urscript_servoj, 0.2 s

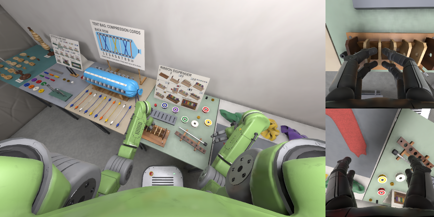R joints 40 -36 61 92 108 162 -22, 304 -385 167, 0 0 -100, 0 100 0, 126, tips 18 -74 147, 18 74 147, -18 74 147, -18 -74 147. L joints -14 -23 54 69 136 125 -144, 431 112 71, 0 1 -100, -40 -92 -1, 9, tips 18 12 146, 18 -13 146, -18 -12 146, -18 13 146. Torso joints 817. Base. Head 0 57. Camera 102 -1 830, 54 0 -84, 0 -100 0
servoj([0.6988, -0.6314, 1.0668, 1.6144, 1.8812, 2.8234, -0.3883]) # right
rq_move(0) # right
set_thumb([0.018, -0.074, 0.147]) # right
set_index([0.018, 0.074, 0.147]) # right
set_middle([-0.018, 0.074, 0.147]) # right
set_ring([-0.018, -0.074, 0.147]) # right
servoj([-0.2434, -0.3959, 0.9413, 1.2066, 2.3699, 2.1799, -2.5061]) # left
rq_move(237) # left
set_thumb([0.018, 0.012, 0.146]) # left
set_index([0.018, -0.013, 0.146]) # left
set_middle([-0.018, -0.012, 0.146]) # left
set_ring([-0.018, 0.013, 0.146]) # left
set_torso([0.817])
set_base([0.000, 0.000, 0.0000])
set_head([0.0015, 0.9987])

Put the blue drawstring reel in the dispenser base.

rq_move(225) # left
set_thumb([0.018, 0.015, 0.146]) # left
set_index([0.018, -0.015, 0.147]) # left
set_middle([-0.018, -0.016, 0.147]) # left
set_ring([-0.018, 0.016, 0.147]) # left
set_base([0.000, 0.000, -0.0001])
set_head([-0.0011, 0.9988])
